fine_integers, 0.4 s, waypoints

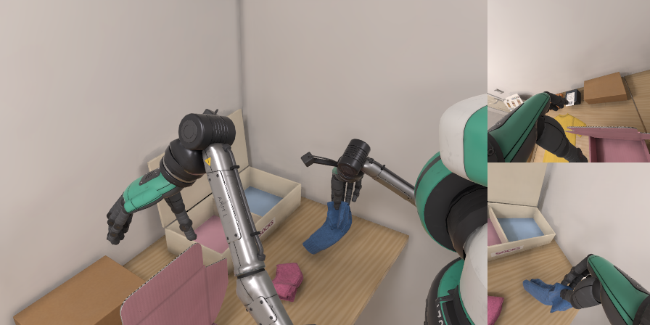R 228 -545 201, 4 0 -100, 0 -100 0, 2, tips 15 36 125, 22 53 126, 4 52 125, -12 47 122, -28 49 109. L 548 -96 430, 0 0 -100, -100 0 0, 96, tips 15 12 123, 21 -106 124, 4 -106 125, -13 -107 122, -28 -104 102. Base. Camera 300 486 913, 14 -85 -50, -99 -15 -3
22805,-54481,20108,-31373,26,-554,193,1537,3576,12514,2210,5289,12615,357,5249,12515,-1206,4722,12194,-2780,4887,10872,54800,-9560,42997,22208,-22208,-38,9600,1505,1198,12309,2110,-10566,12423,397,-10620,12530,-1254,-10689,12155,-2815,-10439,10221,0,0,0

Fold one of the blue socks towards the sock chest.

23529,-57411,15382,-31370,32,-531,0,1722,5709,11742,2042,4150,12163,413,4783,12274,-1252,4757,12154,-2772,4937,10919,54739,-9476,43044,22225,-22203,-11,9600,1505,1198,12309,2110,-10566,12423,397,-10620,12530,-1254,-10689,12155,-2815,-10439,10221,4,2,0
